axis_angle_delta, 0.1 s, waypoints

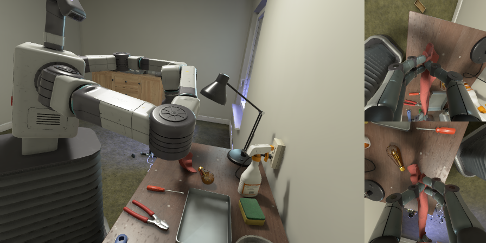R 464 -240 966, 10 -9 -99, -85 50 -13, 0, tips 0 -9 145, 12 3 146, -12 4 147. L 595 -59 965, 9 -9 -99, 80 -59 13, 0, tips 0 7 145, 12 -7 146, -12 -6 147. Camera 49 -885 1297, 54 77 -35, 83 -54 9

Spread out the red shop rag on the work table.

right position: 2.0 3.2 6.5; rotation: -0.52 -0.70 -0.49 20.4; thumb: 0.0 2.7 -1.6; index: 0.0 -2.2 -1.2; middle: 0.0 -2.3 -1.3
left position: 3.8 2.1 6.4; rotation: -0.63 -0.74 -0.23 17.8; thumb: 0.0 -2.8 -1.8; index: 0.0 2.2 -1.2; middle: 0.0 2.3 -1.3
